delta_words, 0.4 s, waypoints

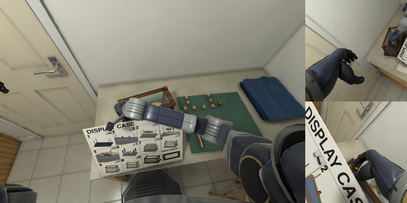R -141 604 303, 0 100 0, -67 1 74, 11, tips 15 34 124, 23 59 124, 6 62 126, -10 41 60, -21 40 54. L -457 317 209, 8 98 19, -36 21 -91, 66, tips 15 -6 125, 21 -87 125, 4 -87 125, -12 -88 122, -27 -89 109. Base. Head -9 56. Camera 1576, 0 83 55, 100 0 0

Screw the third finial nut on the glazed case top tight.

R left 3 up 5 away 2 cw 39 close 11t500505498i500498499m500496499r499501498l500501498 L right 0 tipaway 0t500500500i500500500m500499500r500500500l500499500 B500500501 E501499
